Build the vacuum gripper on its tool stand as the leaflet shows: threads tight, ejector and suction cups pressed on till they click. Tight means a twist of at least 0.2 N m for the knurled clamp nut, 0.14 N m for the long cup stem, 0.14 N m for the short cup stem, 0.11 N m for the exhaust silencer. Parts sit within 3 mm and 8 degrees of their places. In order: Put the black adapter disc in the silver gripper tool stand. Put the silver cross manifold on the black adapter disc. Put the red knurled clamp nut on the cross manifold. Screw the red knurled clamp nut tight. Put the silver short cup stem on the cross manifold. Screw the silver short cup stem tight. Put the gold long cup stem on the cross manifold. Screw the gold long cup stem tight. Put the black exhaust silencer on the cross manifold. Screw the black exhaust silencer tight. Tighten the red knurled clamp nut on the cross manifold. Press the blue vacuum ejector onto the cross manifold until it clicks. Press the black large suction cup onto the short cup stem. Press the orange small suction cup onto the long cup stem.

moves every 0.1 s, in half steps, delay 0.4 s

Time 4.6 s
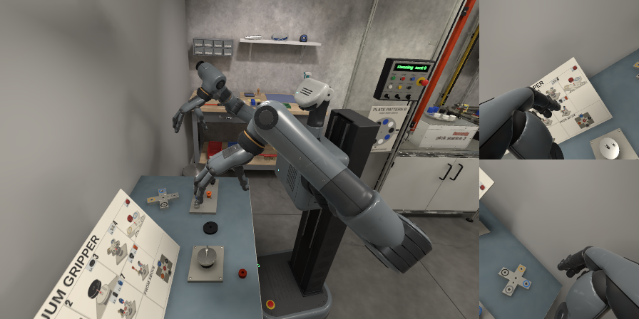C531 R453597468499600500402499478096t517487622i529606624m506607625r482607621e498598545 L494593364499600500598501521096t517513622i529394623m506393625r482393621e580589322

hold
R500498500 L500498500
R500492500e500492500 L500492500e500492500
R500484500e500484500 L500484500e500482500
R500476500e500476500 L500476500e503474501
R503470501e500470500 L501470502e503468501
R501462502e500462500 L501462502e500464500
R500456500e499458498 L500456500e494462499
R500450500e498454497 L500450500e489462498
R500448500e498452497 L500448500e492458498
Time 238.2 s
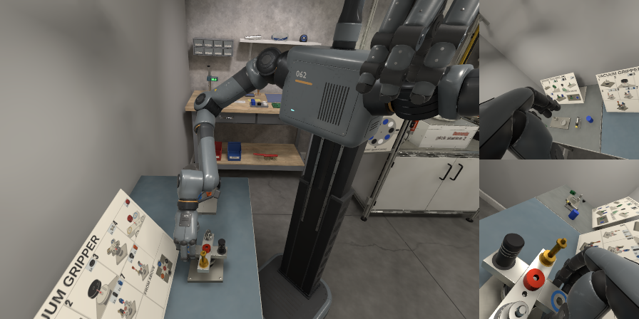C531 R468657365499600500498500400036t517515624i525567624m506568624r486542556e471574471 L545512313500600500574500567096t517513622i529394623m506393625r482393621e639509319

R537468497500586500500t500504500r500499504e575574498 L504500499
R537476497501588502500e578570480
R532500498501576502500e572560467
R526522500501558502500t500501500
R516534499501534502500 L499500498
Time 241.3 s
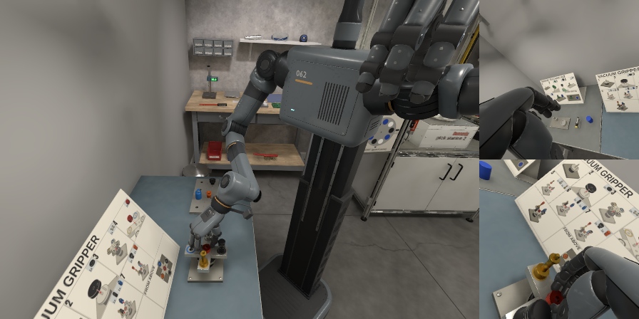C531 R479654366499600501417500444017t518527624i525562624m506560624r487541561e497596470 L545511313500600499574501567096t517513622i529394623m506393625r482393621e640508319

R503498498500478500500i499485495r500501498
hold
hold
R502500499500500500500
hold
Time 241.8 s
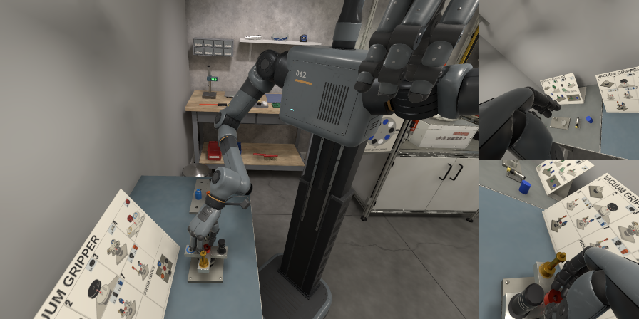C531 R479653366499600500439500421016t519529623i525563625m506558624r487542558e490591475 L545511314500600499574501567096t517513622i529394623m506393625r482393621e640508319

hold
Rt497525491
Rt497522493i499487496m500491496
R503498498500502500500t499509498i500494499m500496499
R504498495499506498500t500499500i500501500m500501500
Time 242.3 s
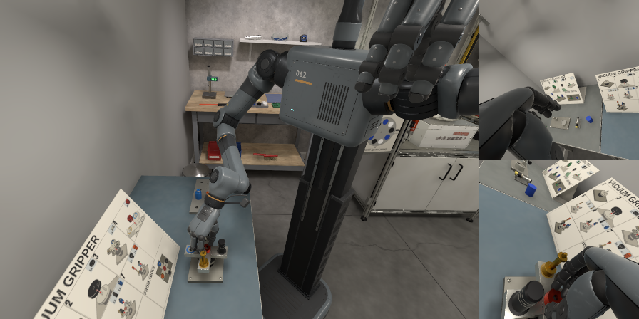C531 R479653367499600501441500419016t519529623i525563625m506558624r486542556e489591475 L545511314500600499574501567096t517513622i529394623m506393625r482393621e640508319

R504500495499510498500
R503500498499516498500t500499500i500502500m500502500
R503500498500526500500t500499500i500503500m500502500
R503500498500534500500t500497500i500505500m500505500r500500501
R502502499500536500500t499493499i501506499m500512499r500499505
R498502501500538500500m500512499
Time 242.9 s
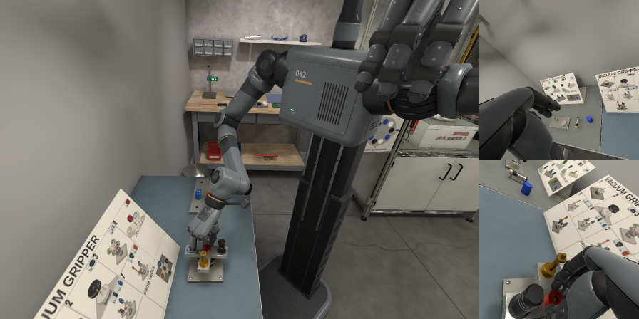C531 R479653366499600500437500423020t519526624i525565625m506560625r486542556e490592474 L545511314500600499574501567096t517513622i529394623m506393625r482393621e640508319

R498502501501540502500t499498500m500508500r500499505
R499504503501538502500t499503500i500499500m500499500r500499507e526516473
R498502501501534502500t499506500i500497500 L498500501
R498500501500530500500t499506500m500496500
R500500500500520500500i500496500m500496500r500500501
